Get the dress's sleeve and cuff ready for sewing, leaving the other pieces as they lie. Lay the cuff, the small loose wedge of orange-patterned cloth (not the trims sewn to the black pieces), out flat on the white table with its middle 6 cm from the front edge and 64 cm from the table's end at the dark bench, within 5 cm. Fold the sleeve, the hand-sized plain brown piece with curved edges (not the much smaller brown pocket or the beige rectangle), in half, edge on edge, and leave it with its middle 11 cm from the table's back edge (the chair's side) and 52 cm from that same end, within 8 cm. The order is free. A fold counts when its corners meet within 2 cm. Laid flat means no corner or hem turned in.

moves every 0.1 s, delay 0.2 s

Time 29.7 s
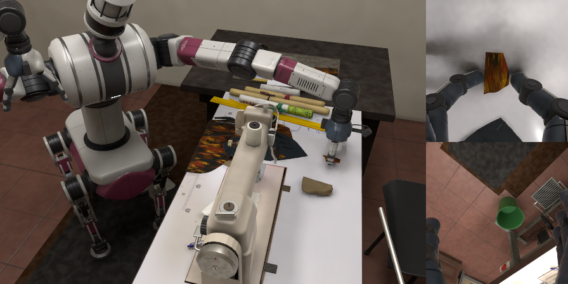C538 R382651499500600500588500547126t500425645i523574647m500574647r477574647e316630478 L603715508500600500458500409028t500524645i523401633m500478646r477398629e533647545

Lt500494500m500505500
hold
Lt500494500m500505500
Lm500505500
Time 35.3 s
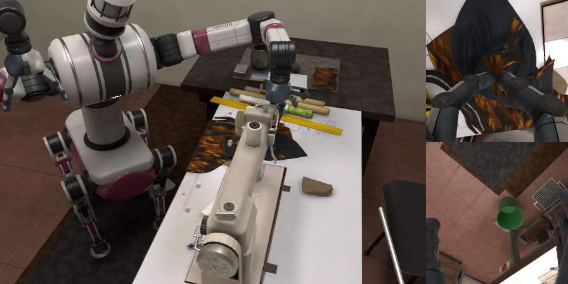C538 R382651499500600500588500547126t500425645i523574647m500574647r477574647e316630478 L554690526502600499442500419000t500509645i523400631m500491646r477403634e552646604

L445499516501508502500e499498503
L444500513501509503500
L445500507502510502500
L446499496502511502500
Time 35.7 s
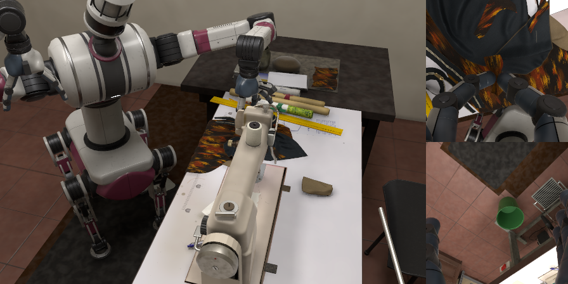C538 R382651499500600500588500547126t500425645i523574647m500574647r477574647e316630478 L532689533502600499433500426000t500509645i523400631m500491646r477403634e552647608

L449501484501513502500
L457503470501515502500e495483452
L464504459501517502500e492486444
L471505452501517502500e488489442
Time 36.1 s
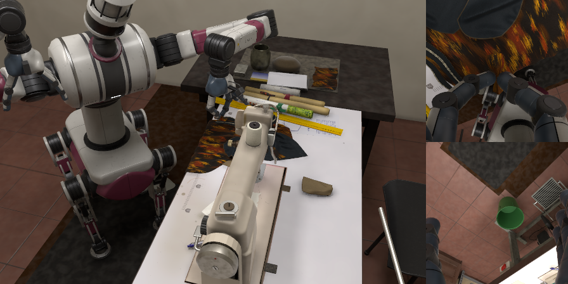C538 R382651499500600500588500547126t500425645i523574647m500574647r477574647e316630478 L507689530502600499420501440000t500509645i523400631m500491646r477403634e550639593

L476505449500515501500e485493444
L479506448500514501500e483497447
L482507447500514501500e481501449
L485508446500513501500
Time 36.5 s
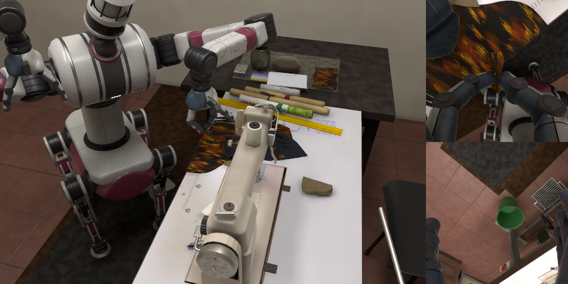C538 R382651499500600500588500547126t500425645i523574647m500574647r477574647e316630478 L497690513501600500410501457000t500509645i523400631m500491646r477403634e546636575

L487509446499512501500
L489509445499512500500
L490509445499512500500e472508457
L491512445500511500500e469507460
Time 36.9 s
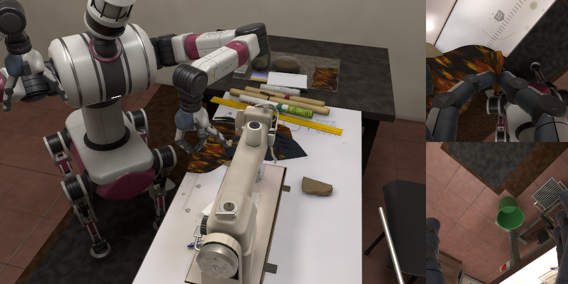C538 R382651499500600500588500547126t500425645i523574647m500574647r477574647e316630478 L489693488500600500403500477000t500509645i523400631m500491646r477403634e533637550

L494517449499511500500e469509463
L499527461499507500500e478515473
L504536474499503500500e489521483
L506534485e496519491
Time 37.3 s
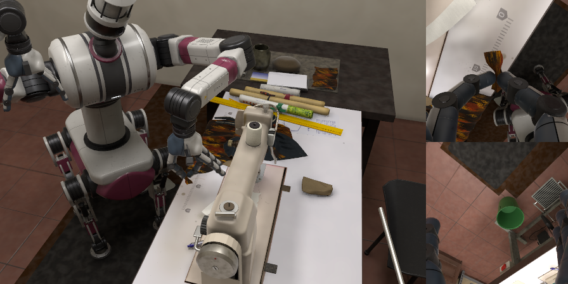C538 R382651499500600500588500547126t500425645i523574647m500574647r477574647e316630478 L486697468500600501400500492000t500509645i523400631m500491646r477403634e523639538

L504526494
L502519498
L501516500
L500509499
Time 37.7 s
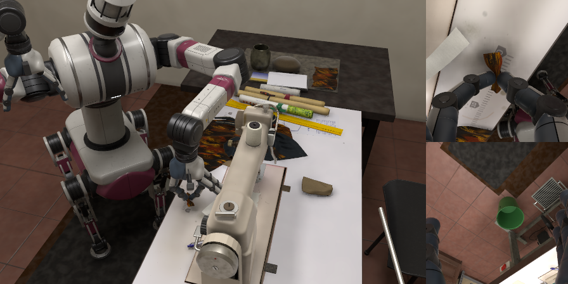C538 R382651499500600500588500547126t500425645i523574647m500574647r477574647e316630478 L487711461500600500400500494000t500509645i523400631m500491646r477403634e520648533

L500503500
hold
hold
L500500500
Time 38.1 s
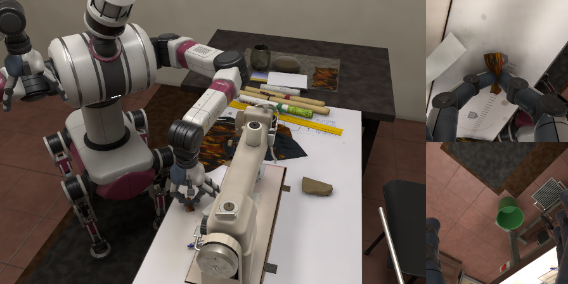C538 R382651499500600500588500547126t500425645i523574647m500574647r477574647e316630478 L487714460500600500400500494000t500509645i523400631m500491646r477403634e520649533

Lr500496497
Lt500502500i500499499m500498500
Lt500512501m500488501
Lt500522501i500498498m500479501r500496496
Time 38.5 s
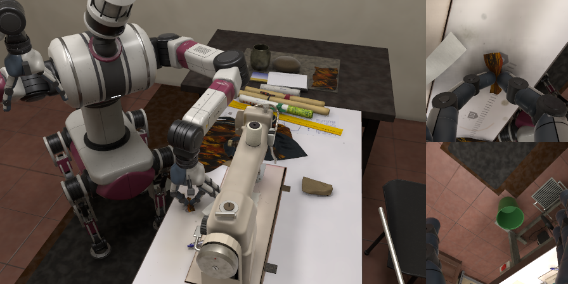C538 R382651499500600500588500547126t500425645i523574647m500574647r477574647e316630478 L487714460500600500400500494000t500509645i523400631m500491646r477403634e520648533

Lt500522500m500478500r500496497
Lt500518499
Lt500510499
hold
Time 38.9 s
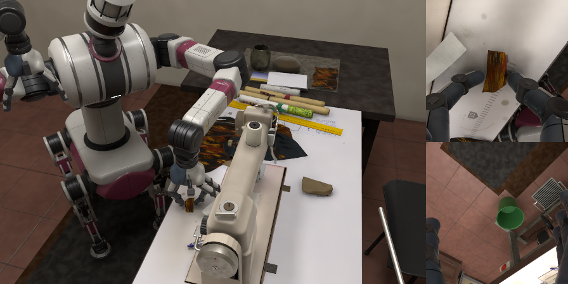C538 R382651499500600500588500547126t500425645i523574647m500574647r477574647e316630478 L487714460500600500400500494032t500524646i523398629m500475647r477400632e520648533

hold
hold
hold
L500493500
L500483500
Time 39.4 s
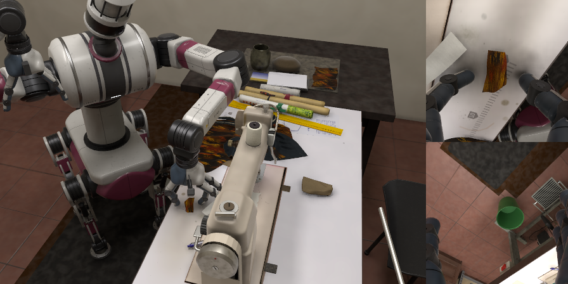C538 R382651499500600500588500547126t500425645i523574647m500574647r477574647e316630478 L487714460500600500400500494050t500534645i523398629m500467647r477397629e520648533

L498474501
L495471502e497488500
L491466502e495486500
L487460503e492481500
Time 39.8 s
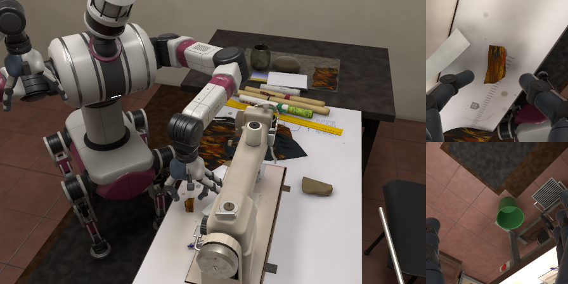C538 R382651499500600500588500547126t500425645i523574647m500574647r477574647e316630478 L487706461500600500400500494050t500534645i523398629m500467647r477397629e520644533

L485459504e491479501
L487467504e492484500
L492481502
hold
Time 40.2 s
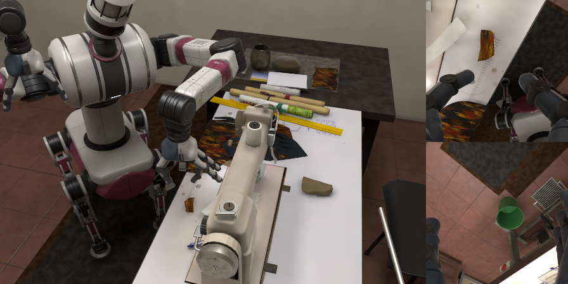C538 R382651499500600500588500547126t500425645i523574647m500574647r477574647e316630478 L481690462500600500400500494050t500534645i523398629m500467647r477397629e516636534

hold
hold
hold
Lt500503501i500502502m500497501r500502502
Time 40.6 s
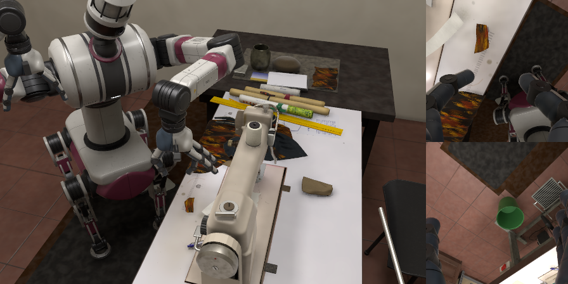C538 R382651499500600500588500547126t500425645i523574647m500574647r477574647e316630478 L480687463500600500400500494050t500534645i523398629m500467647r477397629e516635534

Lt500514504i500509507m500487503r500509507
Lt500526504i500519513m500475503r500518513
Lt500535501i500524515m500465500r500523515
Lt500530497i500521512m500474498r500521511
Lm500483497r500514507
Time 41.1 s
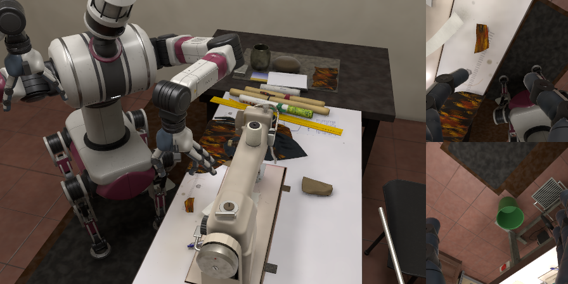C538 R382651499500600500588500547126t500425645i523574647m500574647r477574647e316630478 L480687463500600500400500494081t500549649i523409637m500451650r477408637e516635534

Lt500511497m500492498
Lt500506498
Lt500503499m500497499
L496508499
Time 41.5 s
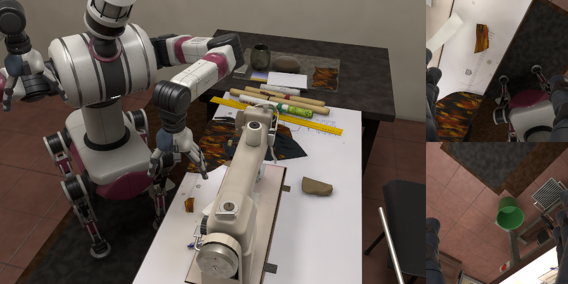C538 R382651499500600500588500547126t500425645i523574647m500574647r477574647e316630478 L480687463500600500400500494126t500574646i523425646m500428647r477425646e516635534

L490521497
L484533494
L482539493e493519488
L482538494e493520488
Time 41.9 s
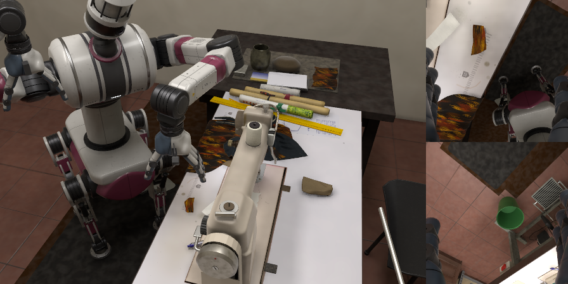C538 R382651499500600500588500547126t500425645i523574647m500574647r477574647e316630478 L478691462500600500400500494126t500575645i523426647m500426647r477426647e515636532

L484534495e493518490
L489526496
L494517498
L498511499
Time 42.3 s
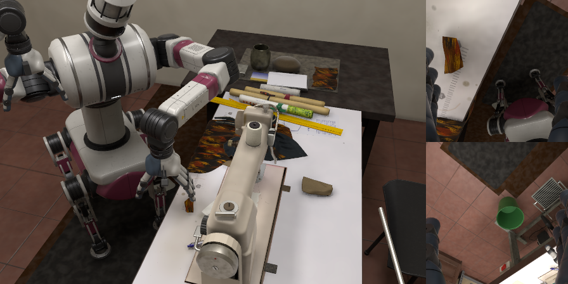C538 R383651499500600500588500547126t500425645i523574647m500574647r477574647e316630478 L470708459500600500400500494126t500575645i523426647m500426647r477426647e511645527

L499509500
L500509500
L500509500
L500507500
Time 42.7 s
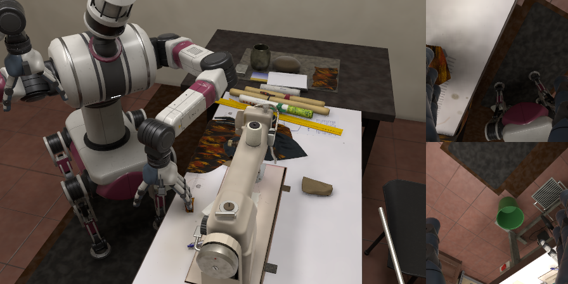C538 R382651499500600500588500547126t500425645i523574647m500574647r477574647e316630478 L469713459500600500400500494126t500575645i523426647m500426647r477426647e511647526

hold
L500501500
Lr500501500
hold
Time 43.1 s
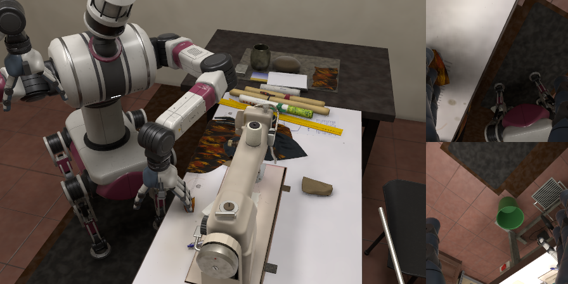C538 R382651499500600500588500547126t500425645i523574647m500574647r477574647e316630478 L469715459500600500400500494126t500575645i523426647m500426646r477425647e511648526

Lm500501500
Li500501500
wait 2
L500496500m500501501r500502500
L500489500
L501484500r500501500e501495502
L502482501r500499500e502495502
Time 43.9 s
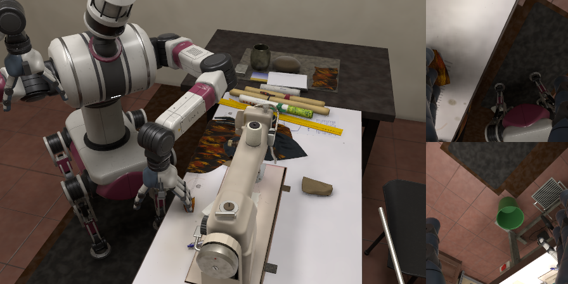C538 R382651499500600500588500547126t500425645i523574647m500574647r477574647e316630478 L469715459500600500400500494126t500575645i523426647m500426646r477426647e511647526

L507478502
L513471504m500499500r500499500
L517464506
L519461507e508482512
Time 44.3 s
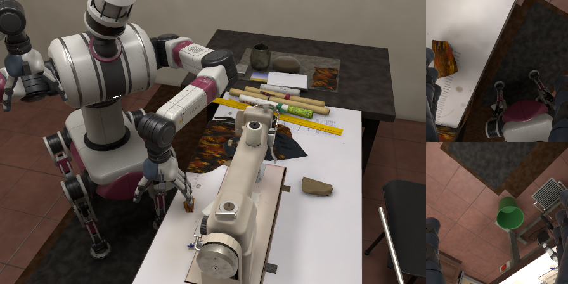C538 R383651499500600500588500547126t500425645i523574647m500574647r477574647e316630478 L470707459500600500400500494126t500575645i523426647m500427647r477426646e512644527

L517465506e507487510
L514472505
L509482503
hold
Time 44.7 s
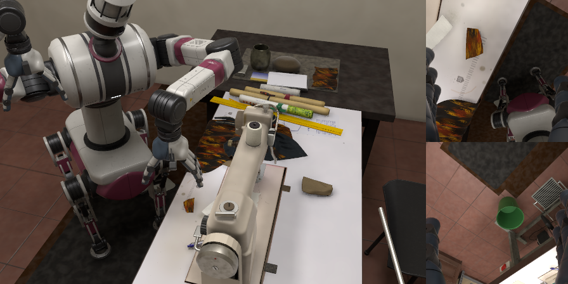C538 R382651499500600500588500547126t500425645i523574647m500574647r477574647e316630478 L479690462500600500400500494126t500575645i523426647m500425647r477426646e516636533

L500499500
L500500500
hold
hold
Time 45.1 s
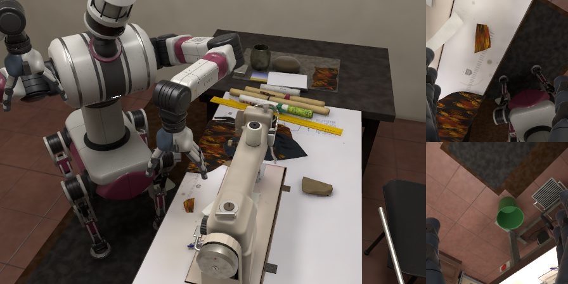C538 R383651499500600500588500547126t500425645i523574647m500574647r477574647e316630478 L480687463500600500400500494126t500575645i523426647m500425647r477426646e516635534

hold
hold
hold
hold
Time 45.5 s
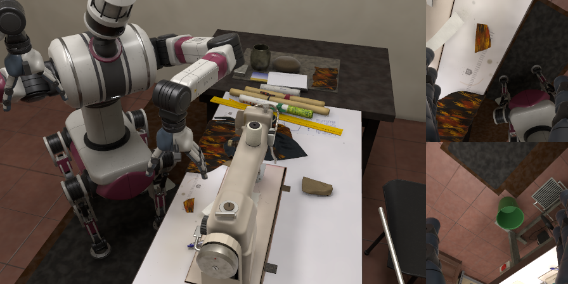C538 R382651499500600500588500547126t500425645i523574647m500574647r477574647e316630478 L480687463500600500400500494126t500575645i523426647m500425647r477426646e516635534

hold
hold
hold
hold
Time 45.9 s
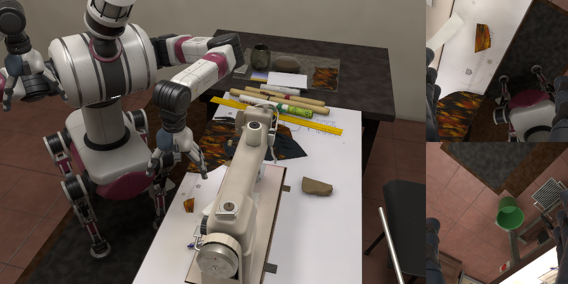C538 R382651499500600500588500547126t500425645i523574647m500574647r477574647e316630478 L480687463500600500400500494126t500575645i523426647m500425647r477426646e516635534

done
